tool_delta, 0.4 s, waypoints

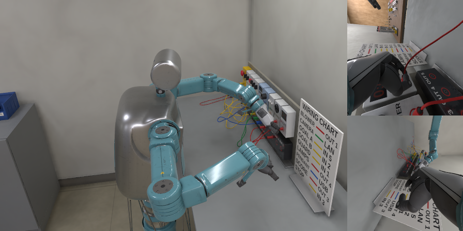R 292 692 901, 67 74 6, -9 0 100, 15, tips 17 26 106, 17 68 108, 6 43 74. L 419 744 1277, 66 75 5, -8 0 100, 0, tips 19 -38 104, 20 -52 106, 6 -44 64. Base. Camera 921, -4 44 90, 100 9 0

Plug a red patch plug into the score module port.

R499500502500500500501t500500500i500500500m500500499 L497501501500500500500t499506501i498492500m500501507 B500500500
